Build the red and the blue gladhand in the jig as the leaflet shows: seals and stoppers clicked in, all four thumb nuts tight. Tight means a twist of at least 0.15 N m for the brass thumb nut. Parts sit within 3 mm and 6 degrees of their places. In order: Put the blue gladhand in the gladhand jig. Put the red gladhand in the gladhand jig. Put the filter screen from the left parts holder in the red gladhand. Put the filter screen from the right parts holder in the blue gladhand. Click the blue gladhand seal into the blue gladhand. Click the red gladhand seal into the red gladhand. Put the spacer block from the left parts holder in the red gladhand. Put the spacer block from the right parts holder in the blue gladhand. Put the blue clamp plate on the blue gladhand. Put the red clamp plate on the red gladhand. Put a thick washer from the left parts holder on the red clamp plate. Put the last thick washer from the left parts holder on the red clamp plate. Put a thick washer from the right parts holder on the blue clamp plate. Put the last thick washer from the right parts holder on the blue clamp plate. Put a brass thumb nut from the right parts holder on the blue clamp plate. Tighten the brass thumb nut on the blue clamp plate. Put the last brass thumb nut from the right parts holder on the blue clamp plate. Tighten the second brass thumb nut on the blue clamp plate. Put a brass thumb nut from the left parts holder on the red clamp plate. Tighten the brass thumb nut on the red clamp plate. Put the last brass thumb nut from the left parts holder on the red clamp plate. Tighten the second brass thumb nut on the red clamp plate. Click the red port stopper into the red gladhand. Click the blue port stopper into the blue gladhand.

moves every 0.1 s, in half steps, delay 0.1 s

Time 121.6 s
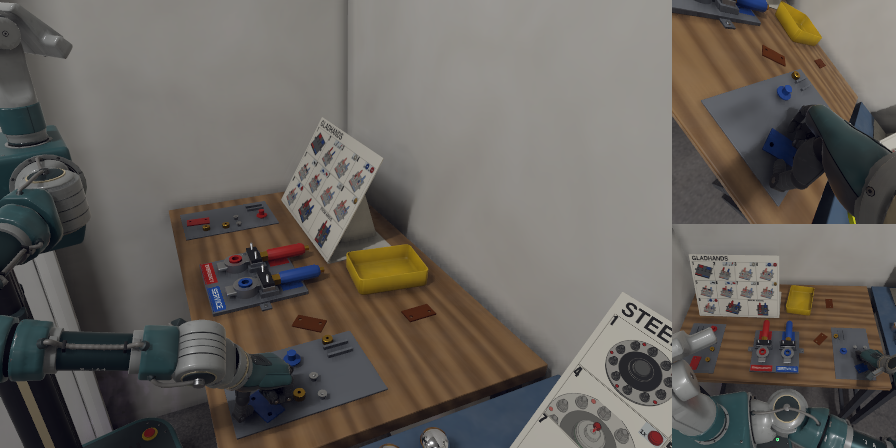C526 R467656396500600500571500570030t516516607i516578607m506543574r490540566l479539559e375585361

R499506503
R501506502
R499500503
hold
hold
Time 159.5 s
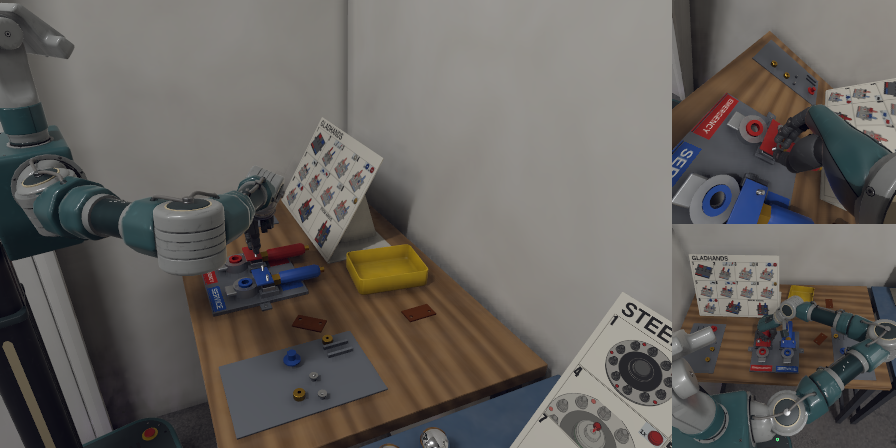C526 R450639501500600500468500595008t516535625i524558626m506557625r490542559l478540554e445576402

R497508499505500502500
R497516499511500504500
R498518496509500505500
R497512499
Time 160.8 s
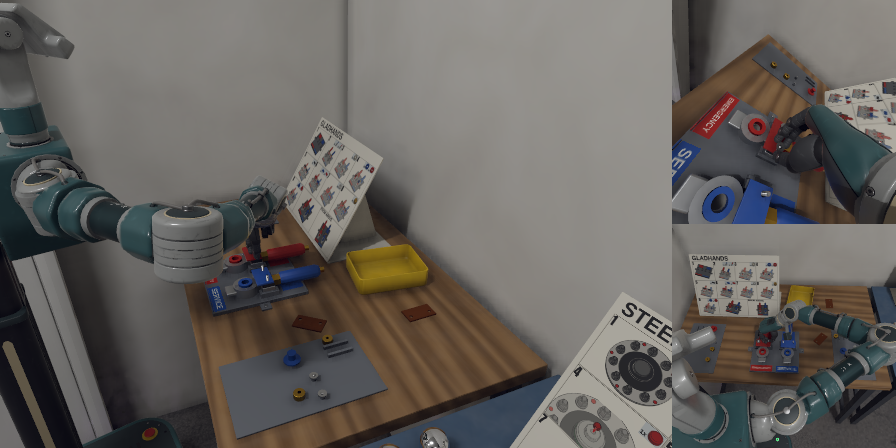C526 R450642501497600505468495595010t515533625i524559626m506558626r490542559l478540554e445578400

Rt501497500i500503500m500503500
Rt500495500i500506500m500506500r500500502l500500502
Rl500499504
Ri500503500
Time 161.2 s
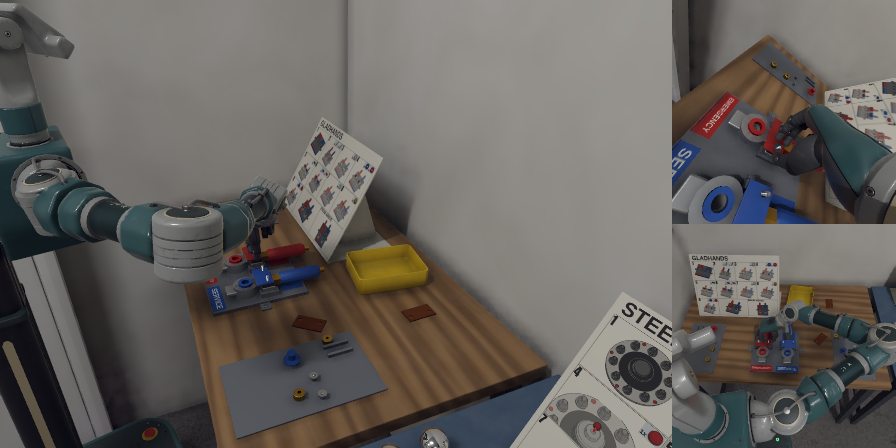C526 R450642501497600505468495595019t516529625i524564626m506563625r490541560l478540555e445578400

Rr500500502l501499503
Rl501500502
Rr500500502
Rr500500502
Rr500500502
R498496501
R498494501r500499501
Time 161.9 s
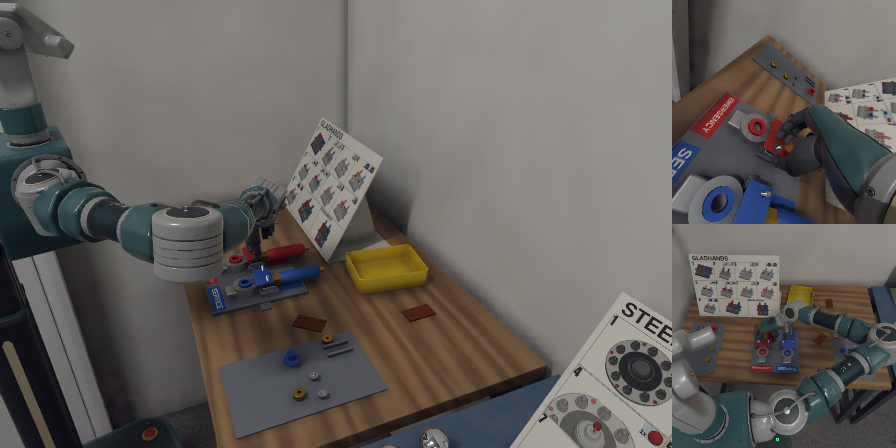C526 R450642501497600505468495595023t515528625i524566626m506565626r490541564l479539559e445578400

R501478493r500499501
R506458480
R516452453499500498500
R528472421r500500501
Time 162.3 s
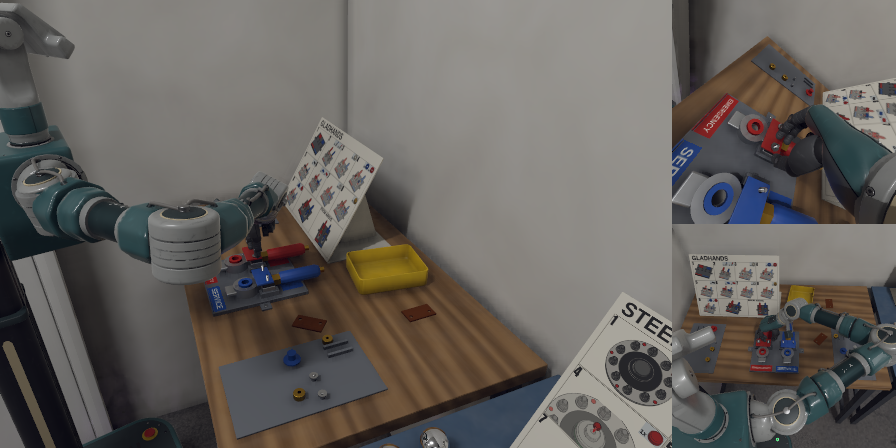C526 R451638500497600505468495595023t515528625i524566626m506565626r490541565l479539559e443578398

R539492398497500499500
R544502390
R543504392
R543504392497500499500
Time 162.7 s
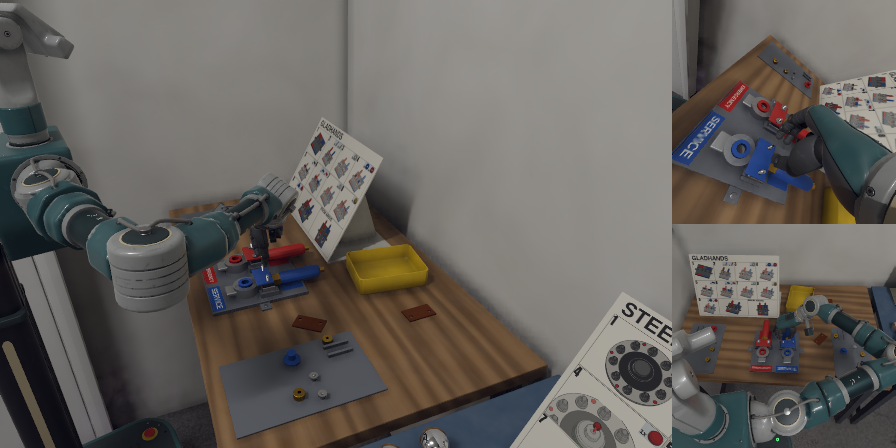C526 R458635481498600504468495595023t515528625i524566626m506565626r490540566l479539559e433580386

R541504393
R542502390496500500500
R542504390
R543502392
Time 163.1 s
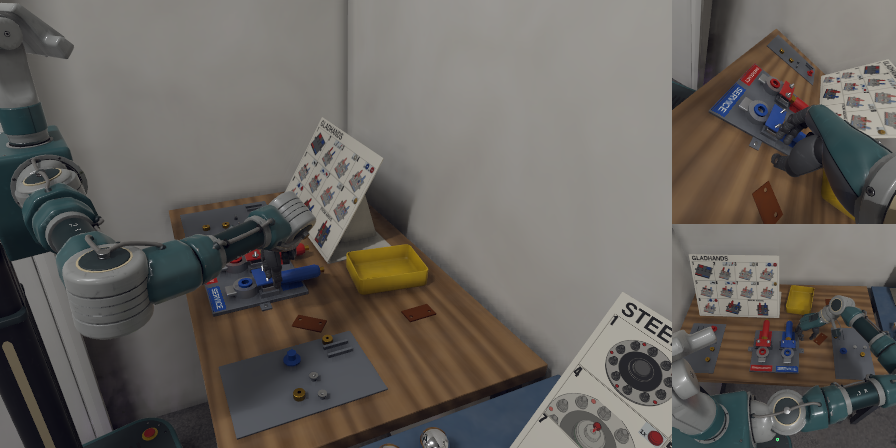C526 R467636459499600503468497595023t515528625i524566626m506565626r490540566l479539559e424583378

R543502392497500499500
R543502392
R543504392497500499500
R543504392497500499500
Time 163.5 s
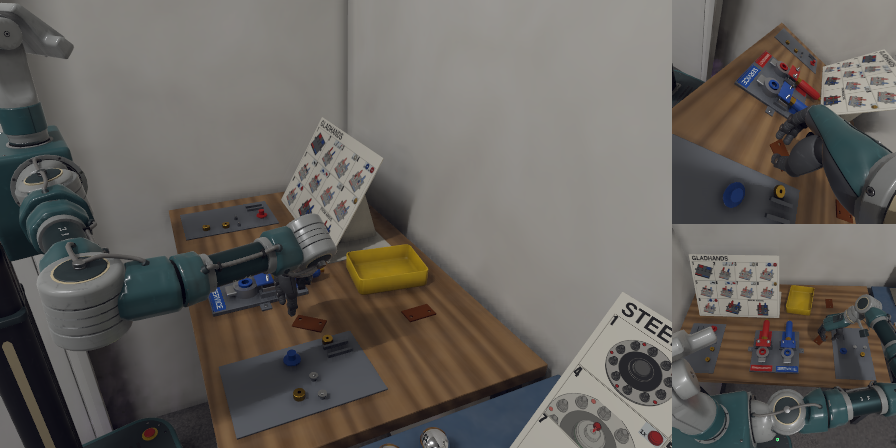C526 R476636437499600502468498595023t515528625i524566626m506565626r490540566l479539559e419583374

R541508393
R539514398496500500500
R531526420
R518540454497500497500
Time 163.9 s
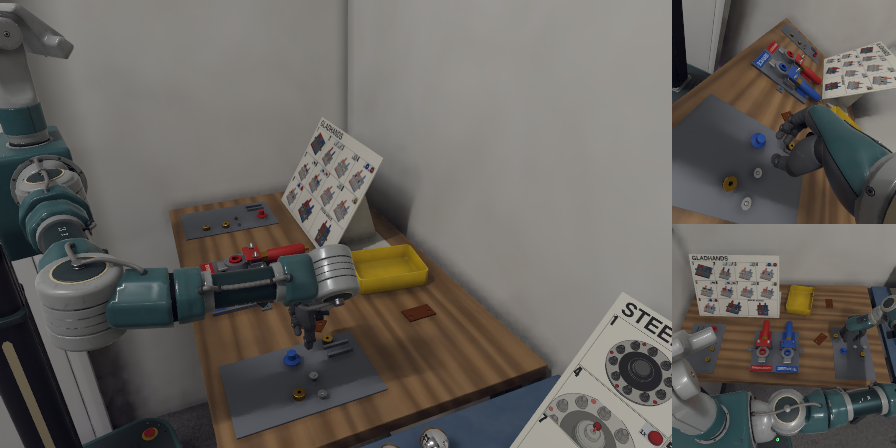C526 R485638416499600501469498595023t515528625i524566626m506565626r490540566l479539559e419583375

R507538481
R498522496
hold
R496498502
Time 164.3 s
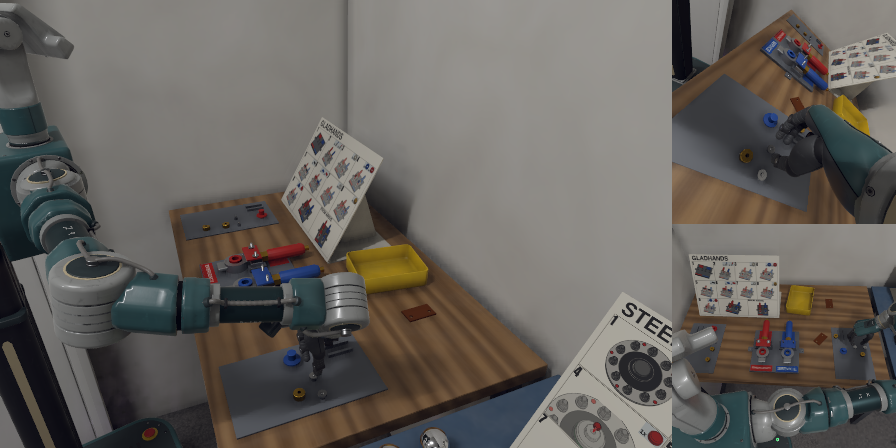C526 R488645409500600500468500595023t515528625i524566626m506565626r490540566l479539559e421583376

hold
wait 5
R497500503
hold
hold
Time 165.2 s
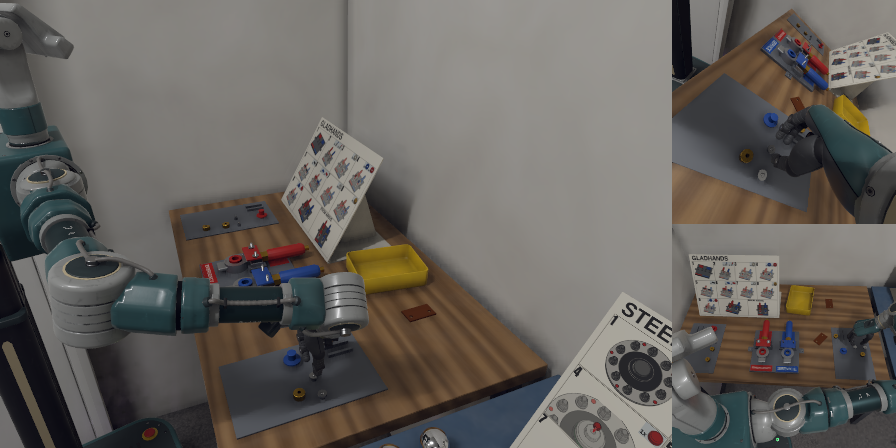C526 R488645409500600500469500595023t515528625i524566626m506565626r490540566l479539559e421583376

hold
R494516501
R494534501
R494540501
R496530502
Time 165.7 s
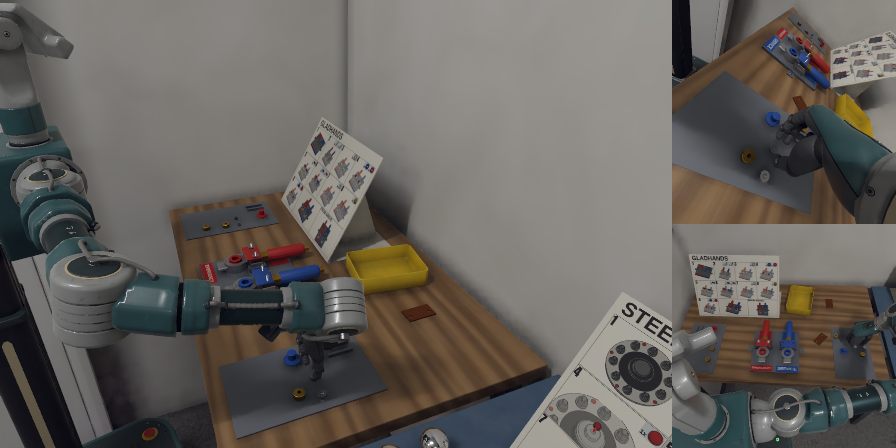C526 R488648409500600500468500595023t515528625i524566626m506565626r490540566l479539559e421583376

R496516502
hold
hold
Rt500501500
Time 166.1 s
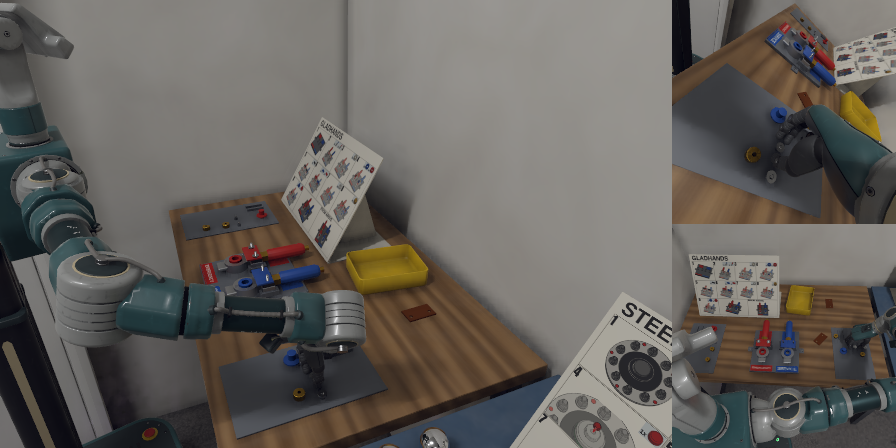C526 R488653410500600500469500595023t515528625i524566626m506565626r490540566l479539559e422584376

Rt500501499
hold
R497498499
Ri499500500
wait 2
Rt500504501i500494500m500495500
hold
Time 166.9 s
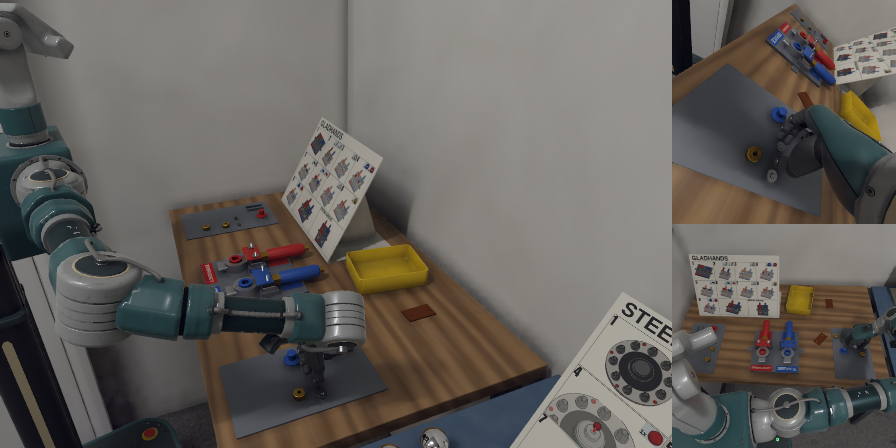C526 R488653409500600500469500595022t515529624i523566626m506565626r490540566l479539559e422584376

Rt500504500i500494500m500494500
Rt500506500i500493500m500494500
Rt499506500i500494500m500494500
Rt500502499i500498499m500499499
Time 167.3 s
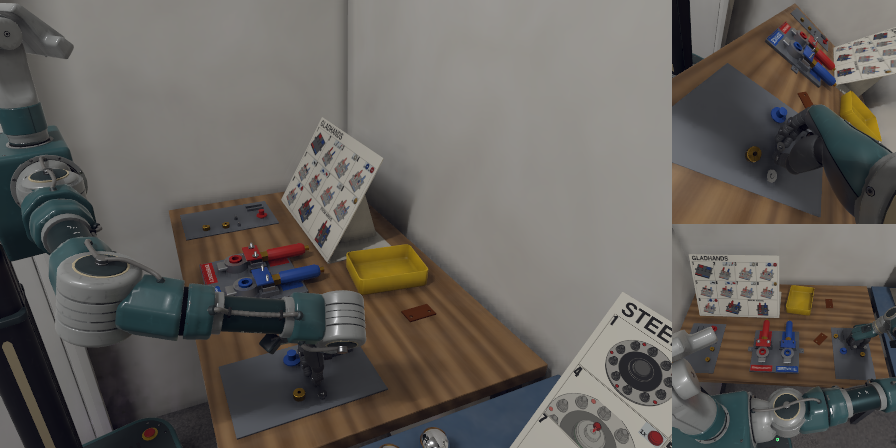C526 R488653409500600500469500595011t515533625i524559626m506559626r490540566l479539559e422584376

Rt501506497i499497498m500498498r500500499l500500499
Rt501507497r500500497l500500497
Rt501508498i499496499m500496499
Rt501507499r500500497
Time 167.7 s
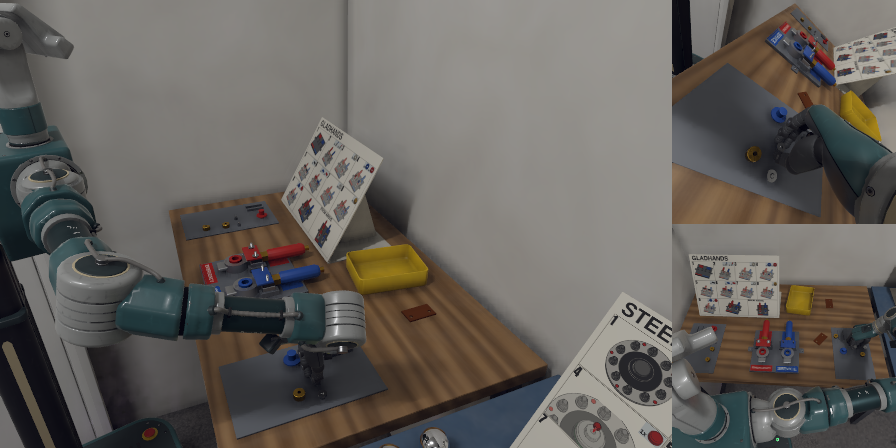C526 R488653409500600500469500595008t515534624i524557626m506557625r490540565l479539558e422584376

R496496502t501506499r500500497l501501498
R496492502l501501498
R496488502
R498488501r500501498l500501498
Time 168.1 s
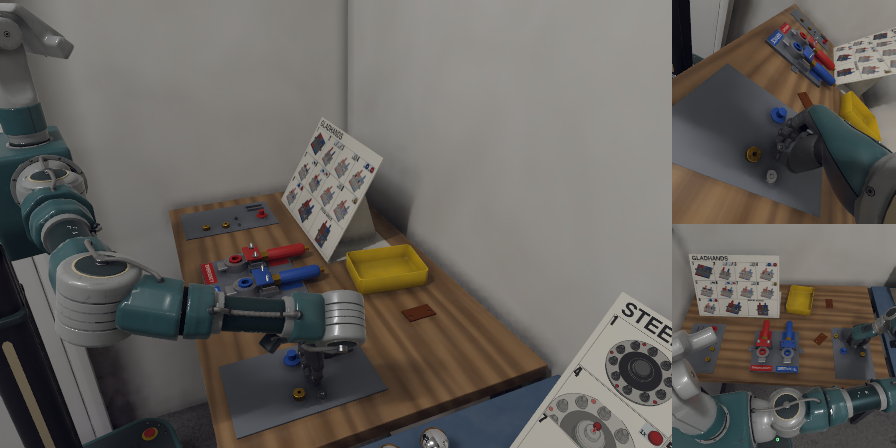C526 R488652409500600500469500595008t515534625i524557626m506557626r490540561l479540555e422584376

R495476504
R491454515
R482446537
R468456570
